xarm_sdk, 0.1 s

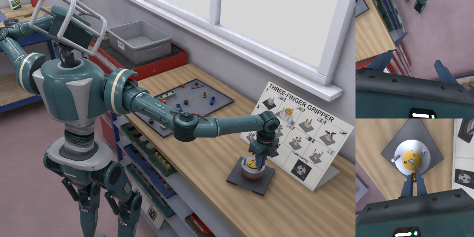R 79 -779 110, -1 0 -100, 80 -60 0, 11. L 330 249 286, 0 0 -100, -42 91 0, 110. Base. Camera -896 -809 1023, 75 29 -60, 36 -93 -1
right.set_servo_cartesian([79.1, -778.7, 109.9, -179.8, 0.2, 53.4])
right.set_gripper_position(83)
left.set_servo_cartesian([330.4, 248.6, 286.5, -179.9, 0.2, -155.0])
left.set_gripper_position(850)
base.move(0.0, 0.0, 0.0)

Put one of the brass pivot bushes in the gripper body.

right.set_servo_cartesian([80.0, -778.3, 108.0, -179.8, 0.1, 53.4])
right.set_gripper_position(1)
left.set_servo_cartesian([330.6, 248.7, 286.4, -179.9, 0.2, -155.0])
